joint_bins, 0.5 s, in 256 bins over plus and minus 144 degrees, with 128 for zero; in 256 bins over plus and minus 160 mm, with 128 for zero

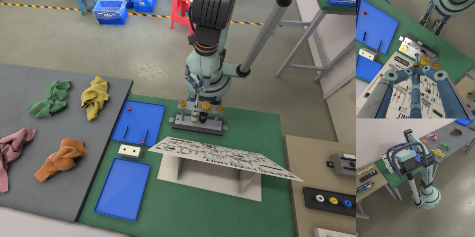R joints 9 -15 85 0 95 -99, 360 -50 1045, 0 -3 -100, 1 100 -3, 2, tips 0 -8 146, 8 5 146, -8 5 146. Torso joints 6. Base. Camera 727 -43 1484, -47 -11 -88, -18 98 -3

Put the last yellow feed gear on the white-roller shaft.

128 128 130 128 126 128 15 128 128 127 129 128 128 128 128 128 128 128 128 128
